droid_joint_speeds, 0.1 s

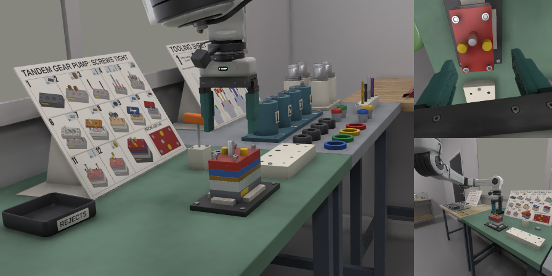R joints -19 78 95 108 -77 -89 18, 662 -247 979, 1 -1 -100, 95 -30 1, 75. Torso joints 497. Base. Camera 612 724 1169, 10 -97 -21, -99 -8 -6

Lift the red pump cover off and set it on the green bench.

[-0.09, 0.01, 0.05, 0.11, 0.00, 0.00, 0.24, 0.20, 0.000, 0.000, 0.000, 0.00]
